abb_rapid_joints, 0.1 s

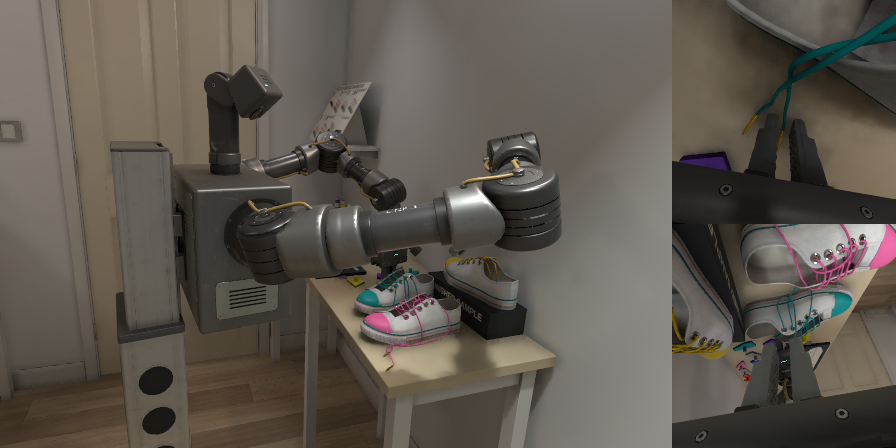R joints 109 43 -89 94 -71 37 60, 541 -191 215, -5 59 -81, -100 -7 0, 12. L joints 108 7 -123 90 -59 18 96, 550 93 12, 0 0 -100, -97 -23 0, 13. Torso joints 610. Base. Camera -154 -898 507, 45 86 -25, 89 -46 4
T_ROB_R: MoveAbsJ [108.7,42.9,-89.5,94.5,-70.7,37.0,60.3], vmax, fine, tool0;
T_ROB_R: g_MoveTo 12.4;
T_ROB_L: MoveAbsJ [108.1,7.0,-123.0,89.8,-59.3,18.3,95.8], vmax, fine, tool0;
T_ROB_L: g_MoveTo 12.5;
Set_torso [609.7];
Set_base [0.0,0.0,0.0];

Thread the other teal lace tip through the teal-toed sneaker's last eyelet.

T_ROB_R: MoveAbsJ [108.7,42.9,-89.5,94.3,-70.7,37.1,60.1], vmax, fine, tool0;
T_ROB_L: MoveAbsJ [107.9,6.8,-123.2,89.6,-59.1,18.3,95.3], vmax, fine, tool0;
T_ROB_L: g_MoveTo 0.0;
Set_base [-0.1,0.0,0.0];
